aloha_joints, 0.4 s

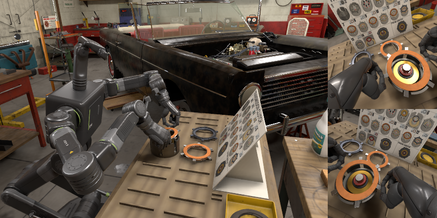R joints 97 54 -69 129 -109 84 -90, 462 -131 86, -10 36 -93, 97 -15 -16, 0, tips 14 41 106, 19 52 107, 7 44 68, -10 41 61, -21 40 55. L joints 105 37 -80 116 74 -74 79, 486 26 85, -20 -31 -93, -98 15 16, 0, tips 17 -42 106, 19 -50 107, 7 -43 69, -10 -41 61, -21 -41 55. Torso joints 149. Base. Camera 589 -1014 642, -11 91 -40, 99 11 -3
[1.826, 0.650, -1.401, 2.016, 1.300, -1.289, 1.387, 0.00, 0.017, -0.042, 0.106, 0.019, -0.050, 0.107, 0.007, -0.043, 0.069, -0.010, -0.041, 0.061, -0.021, -0.041, 0.055, 1.692, 0.938, -1.212, 2.244, -1.898, 1.473, -1.569, 0.00, 0.014, 0.041, 0.106, 0.019, 0.052, 0.107, 0.007, 0.044, 0.068, -0.010, 0.041, 0.061, -0.021, 0.040, 0.055, 0.149, 0.000, 0.000, 0.000]

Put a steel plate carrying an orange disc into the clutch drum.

[1.828, 0.650, -1.431, 2.020, 1.286, -1.262, 1.396, 0.00, 0.017, -0.043, 0.105, 0.020, -0.049, 0.106, 0.007, -0.043, 0.068, -0.010, -0.041, 0.061, -0.021, -0.041, 0.055, 1.672, 0.937, -1.223, 2.249, -1.924, 1.457, -1.564, 0.00, 0.018, 0.042, 0.105, 0.019, 0.052, 0.107, 0.006, 0.044, 0.069, -0.010, 0.040, 0.061, -0.021, 0.040, 0.056, 0.149, 0.000, 0.000, 0.000]
